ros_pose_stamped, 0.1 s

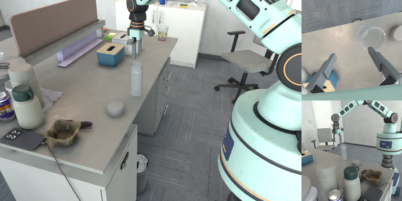R 620 -359 197, 0 0 -100, 0 100 0, 80. Camera 295 615 613, 20 -80 -56, -96 -27 5
pose: {position: {x: 0.6200, y: -0.3593, z: 0.1965}, orientation: {x: 0.000, y: -1.000, z: 0.000, w: 0.000}}
gripper: {position: 0.0800}

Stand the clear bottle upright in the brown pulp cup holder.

pose: {position: {x: 0.6113, y: -0.3303, z: 0.1961}, orientation: {x: 0.000, y: -1.000, z: 0.000, w: 0.000}}
